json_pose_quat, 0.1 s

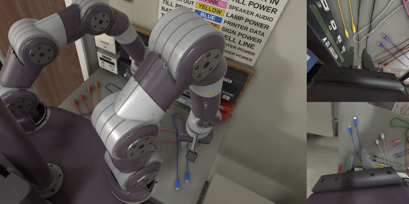R 274 -272 218, 12 6 -99, -40 92 1, 24. L 482 63 130, 18 24 -95, -95 30 -10, 26. Base. Camera -130 -312 896, 57 26 -78, 48 -87 6
{"right": {"position": [0.274, -0.272, 0.218], "rotation": [0.067, -0.204, 0.977, 0.019], "gripper": 0.024}, "left": {"position": [0.482, 0.063, 0.130], "rotation": [0.144, -0.589, 0.794, 0.045], "gripper": 0.026}, "base": [0.000, 0.000, 0.000]}

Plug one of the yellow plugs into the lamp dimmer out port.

{"right": {"position": [0.270, -0.284, 0.209], "rotation": [0.070, -0.217, 0.974, 0.016]}, "left": {"position": [0.499, 0.041, 0.089], "rotation": [0.168, -0.666, 0.723, 0.066], "gripper": 0.020}}
